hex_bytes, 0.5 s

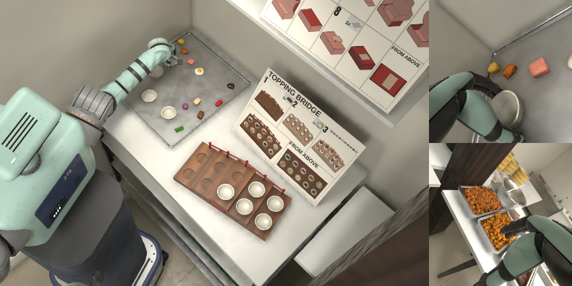R -176 1164 99, 0 100 0, 90 0 -44, 81, tips 13 -10 103, 18 89 104, 3 89 105. L -131 1422 1137, 0 100 0, -17 0 -99, 62, tips 13 -2 104, 18 -76 105, 3 -77 105. Base. Camera 1448, 3 88 47, 100 -3 0

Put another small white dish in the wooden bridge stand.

8008008008008008000008008008008008008008008008008008008008008008006478017F38007FF83380080186B801800800800
